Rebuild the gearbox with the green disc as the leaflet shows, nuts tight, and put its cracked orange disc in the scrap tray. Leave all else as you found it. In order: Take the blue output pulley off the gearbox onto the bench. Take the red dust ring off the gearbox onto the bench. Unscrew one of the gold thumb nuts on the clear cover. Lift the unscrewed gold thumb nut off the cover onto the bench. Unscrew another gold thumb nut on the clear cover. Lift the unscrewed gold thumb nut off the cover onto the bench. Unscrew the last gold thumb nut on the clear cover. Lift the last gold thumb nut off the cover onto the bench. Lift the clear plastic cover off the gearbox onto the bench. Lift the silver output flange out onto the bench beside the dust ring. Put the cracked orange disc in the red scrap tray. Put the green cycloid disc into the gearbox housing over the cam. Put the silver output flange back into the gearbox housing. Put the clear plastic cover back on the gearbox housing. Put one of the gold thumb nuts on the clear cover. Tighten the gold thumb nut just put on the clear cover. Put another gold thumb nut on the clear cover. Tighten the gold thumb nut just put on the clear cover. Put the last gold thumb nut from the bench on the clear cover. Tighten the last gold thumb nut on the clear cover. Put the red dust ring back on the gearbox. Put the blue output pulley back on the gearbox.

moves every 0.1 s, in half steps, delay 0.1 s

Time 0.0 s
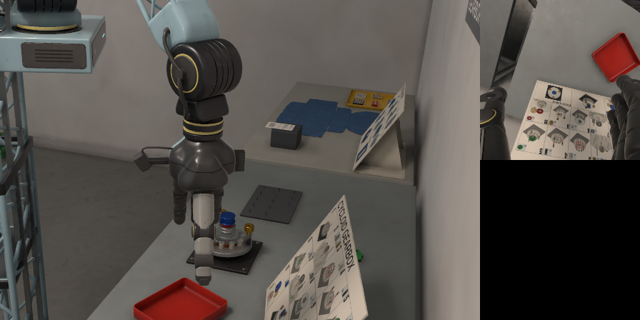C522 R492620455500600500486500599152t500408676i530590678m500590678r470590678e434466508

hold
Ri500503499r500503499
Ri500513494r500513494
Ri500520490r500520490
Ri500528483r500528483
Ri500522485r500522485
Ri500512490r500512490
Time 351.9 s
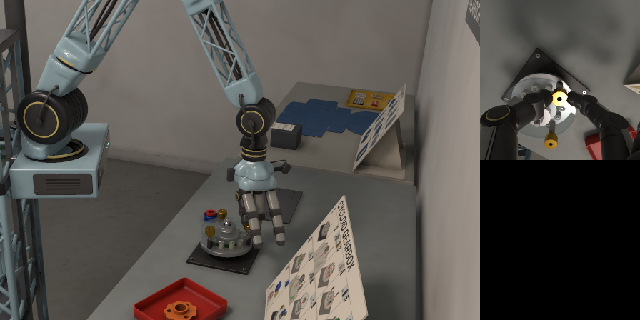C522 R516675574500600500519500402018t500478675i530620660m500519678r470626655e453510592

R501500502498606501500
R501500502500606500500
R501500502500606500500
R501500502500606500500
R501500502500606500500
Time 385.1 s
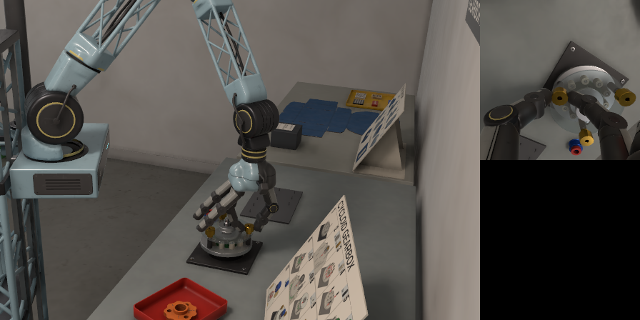C522 R516676574500600500400500496019t500478677i530626656m500520680r470626655e460518624

R499502498500608500500t500505496
R499500496500606500500t500505496
R498500499500600500500t500508495
R498500501500568500500t500509496
R500500500500530500500t500512496m500492498
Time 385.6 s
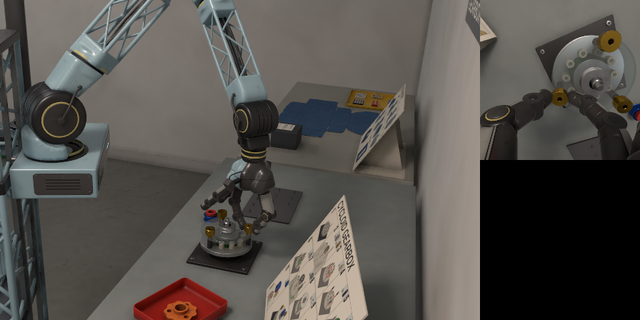C522 R516676574500600500431500572020t500477675i530626656m500520680r470626655e463524637

hold
R498500499500500500500
hold
hold
Rt500501501m500495499
Rt500500501m500499500
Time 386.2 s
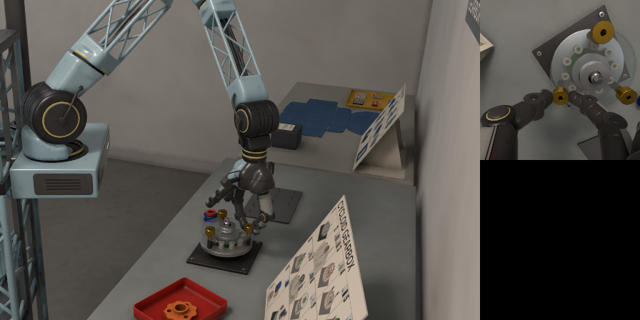C522 R516676574500600500434500575020t500478675i530626656m500521681r470626655e464525638

Rt500500499m500501500
Rt500500499
Rt500500499m500501500
Rm500501500
Rt500497499m500504499
R498498501t500492500i500499501m500508499
R498486501t500490500m500506498r500499501e496502516
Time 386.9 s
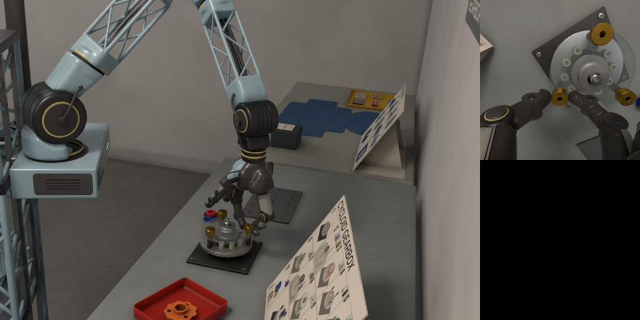C522 R516676574500600500433500574026t500474675i530626656m500524680r470626655e464524637

R500472500t500494501m500503499e491506534
R502466499t500499501m500500499e491510542
R500468500t500502500m500499499e492512539
R500480500t500503500e495510526
Rt500503500e499506513
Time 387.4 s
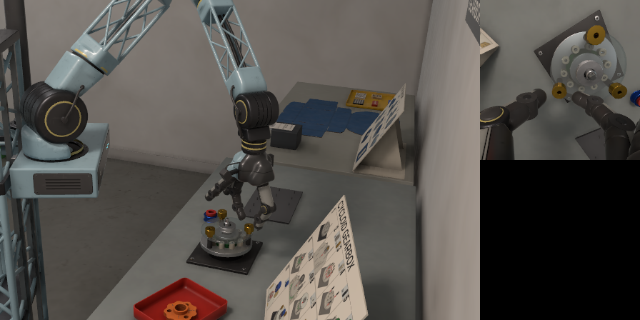C522 R515669574500600500433500574036t500468676i530625657m500528678r470625656e461526646

hold
hold
hold
Rt500497501m500503501
Rt500482506m500518505
Rt500459506m500540505
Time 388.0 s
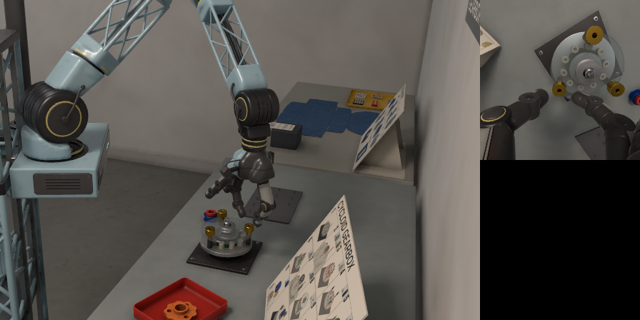C522 R515669574500600500433500574042t500467678i530625657m500532680r470625656e461527646

Rt500444500m500553500
Rm500546495
hold
Rt500485495
hold
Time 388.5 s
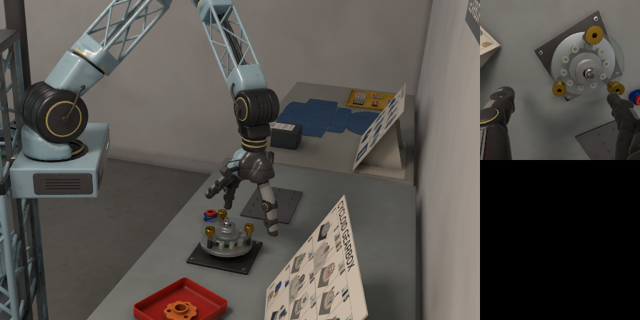C522 R515669574500600500433500574152t500414679i530625657m500589679r470625656e461527646

hold
R497482503500496500500t500501499m500497500e490502517
R494466510500488500500t500506499m500493500e477500531
R485466529500472500500t500509499m500490500e462484527
R477480544500456500500t500510499m500490499e451470511
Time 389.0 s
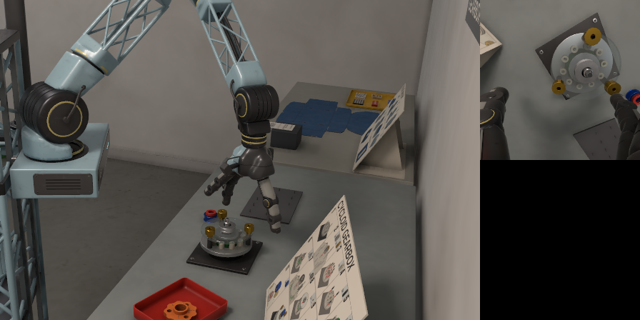C522 R515664575500600500429500570148t500413677i530625657m500585679r470625656e457526650

R473496551500448500500t500510500m500490500e450464499
R471508554501446502500t500508500m500490500e455468494
R471514554501446502500t500507500m500489500
R471518554500446500500t500506500m500489500
R471516554500446500500t500506500m500489500
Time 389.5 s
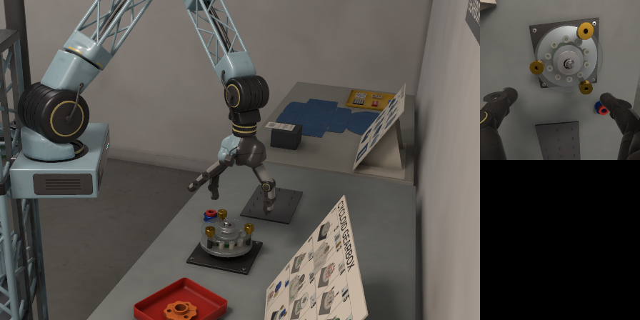C522 R508665588500600500405500532119t500426676i530625657m500568678r470625656e446517648

R469516554500446500500t500507500m500489500
R471516552500446500500t500508500m500488500e470474481
R471518552500446500500t500508500m500488500e472474474
R473516551500446500500t500509500m500488498
R471516554501448502500t500509499m500489492
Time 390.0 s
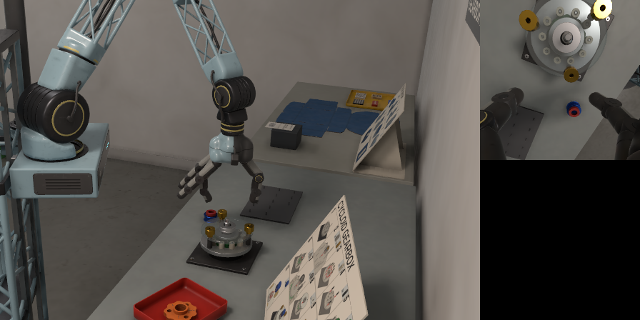C522 R500670603500600499402500479090t500436676i530625657m500549678r470625656e438511644

R471516554501448502500t500509499m500489487
R471518554500446500500t500509500m500490485
R473520551502446499500t500509500m500490489
R470522550502448499500t500510496m500490494
R473528547502454501500t500511491m500496498
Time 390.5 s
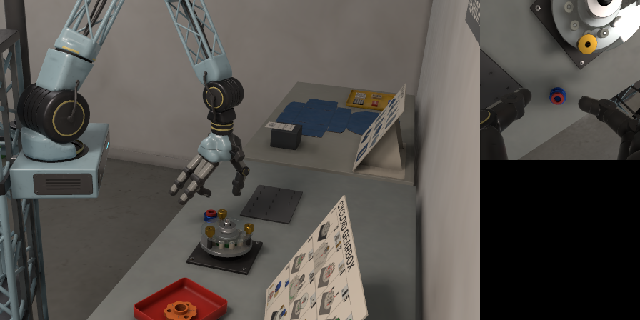C522 R493674615500600499420500441062t500448676i530625657m500533661r470625656e434509642

R478536541500460500500t500512487m500497500
R485542527500472500500t500511485m500497500
R490540515500484500500t500510489
R496524507502494501500t500508494
R499508502502498499500t500507499
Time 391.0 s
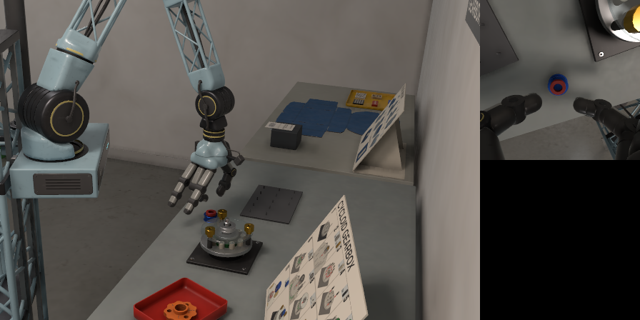C522 R489683623500600499438499421038t500466658i530625657m500527660r470625656e440511643

Rt500496505i500499501m500496499r500498502
Rt500494503m500499500r500500501
Rt500498499
R500508500
R500522500t500503498m500501500
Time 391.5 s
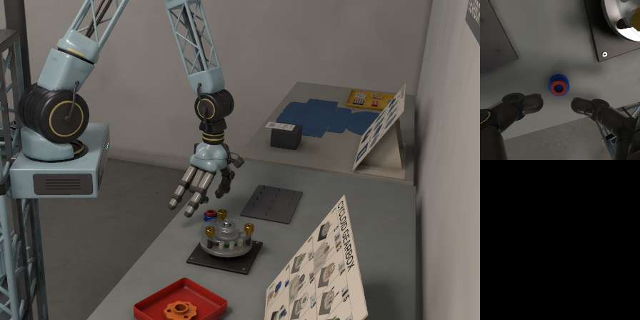C522 R489684623500600500438500421037t500465659i530624657m500526660r470625657e440511642

R500536500i500500499
R502540499t500505500
R499536498t500505499i500499500m500496498r500500499
R499530498t500502500i500503497m500501500r500501499
R500520500t500501500m500498500
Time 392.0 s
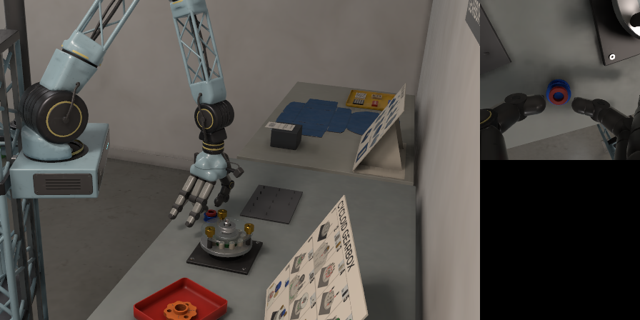C522 R489692623500600500438500421031t500470657i530619662m500525659r470622659e450516641

Ri500505496m500502501
Ri500505496r500504496
Rt500501500i500505496r500503497
Rr500503497
Rt500502500m500499500r500503498
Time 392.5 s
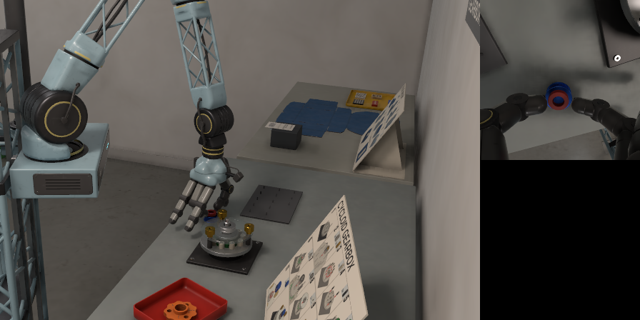C522 R489694623500600500438500421032t500471658i530623658m500526660r470622659e451517641

Rt500505500m500495500
Rt500505500
Rm500495500
Rt500503500m500495500
Rt500503500m500495500
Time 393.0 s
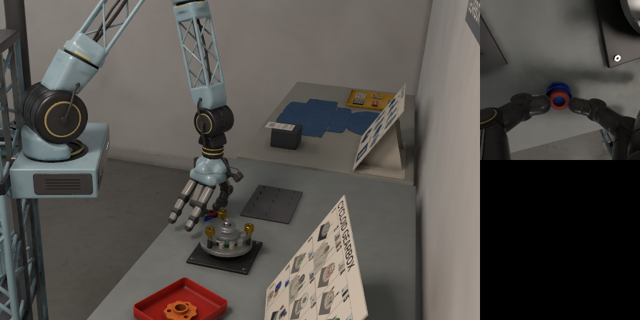C522 R489694623500600500438500421021t500476658i530623659m500520660r470624657e451517641

Rt500499500m500499500
Rt500501498i500500499m500496498r500497502
Ri500498501r500494505
Rt500504498i500498502m500495498
Ri500499500m500494498r500496504
Ri500500499r500494504
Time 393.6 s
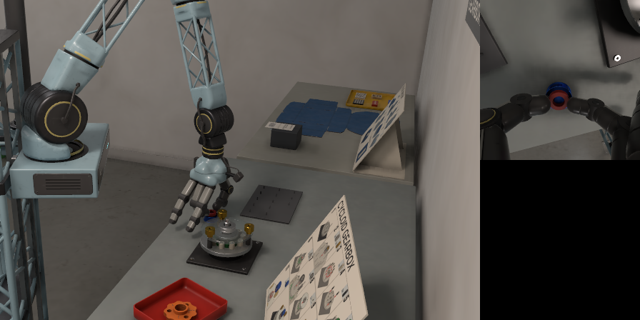C522 R489694623500600500438500421021t500475658i530618663m500520660r470619661e451517641

Rt500505498i500499500m500492497r500492506
Rt500506498i500501500r500493505
Ri500502498m500491496r500494504
R500498500t500507497i500502498m500490496r500494504
R500496500i500498502m500489495r500494503
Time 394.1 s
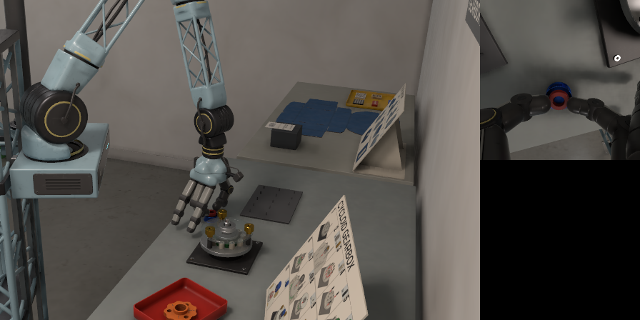C522 R489694623500600500438500421020t500476658i530614665m500519660r470609668e451517641

R500494500t500508496i500493505m500488494r500495503
R499486498t500509496m500487494r500496503
R499472498i500496503r500496502
R502448491500498500500i500497502m500486493r500495502
R503424482500496500500t500510495m500485492r500496502
